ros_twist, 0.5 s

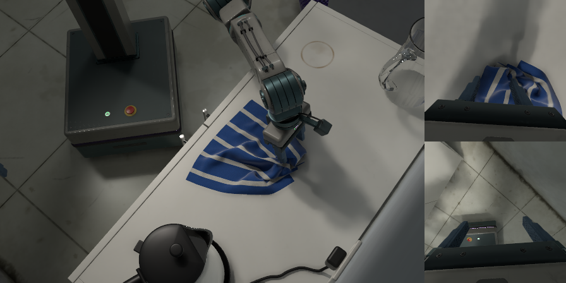R 599 -239 749, 0 0 -100, 0 -100 0, 110. L 671 549 833, 13 12 -98, 70 -71 0, 60. Camera 1101 413 1839, -42 -4 -91, 10 99 -9

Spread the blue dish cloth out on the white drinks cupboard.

right_twist: {linear: {x: 0.000, y: 0.000, z: 0.000}, angular: {x: 0.00, y: 0.00, z: 0.00}}
right_gripper: {position: 0.110}
left_twist: {linear: {x: 0.000, y: 0.000, z: -0.003}, angular: {x: 0.00, y: 0.00, z: 0.00}}
left_gripper: {position: 0.020}
